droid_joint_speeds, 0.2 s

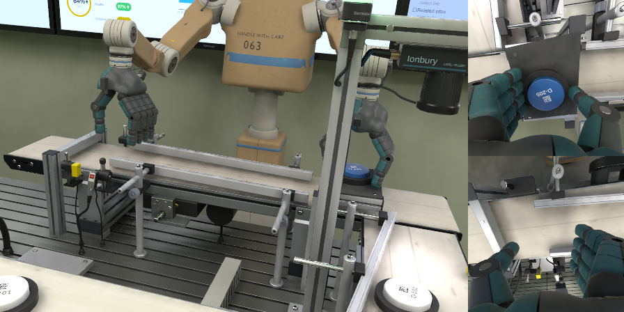R joints 55 20 61 20 -111 -76, 675 -289 93, 5 -1 -100, 14 99 0, 114, tips 0 -72 181, 43 69 184, 14 69 184, -14 69 184, -43 69 184. L joints 55 27 53 24 -107 84, 679 363 82, 3 1 -100, -10 -99 -1, 94, tips 0 61 180, 43 -59 183, 14 -59 183, -14 -59 183, -43 -59 183. Torso joints 620. Camera 1752 323 473, -91 -23 -34, -27 96 6

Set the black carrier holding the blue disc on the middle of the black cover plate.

[0.00, 0.00, 0.00, 0.00, 0.00, 0.00, 0.26, 0.000, 0.000, 0.000, 0.000, 0.000, 0.000, 0.000, 0.000, 0.000, 0.000, 0.000, 0.000, 0.000, 0.000, 0.000, 0.00, 0.00, 0.02, 0.01, -0.01, 0.00, 0.49, 0.000, 0.057, 0.000, 0.000, -0.030, 0.000, 0.000, -0.031, 0.000, 0.000, -0.027, 0.000, 0.000, -0.030, 0.000, 0.000]
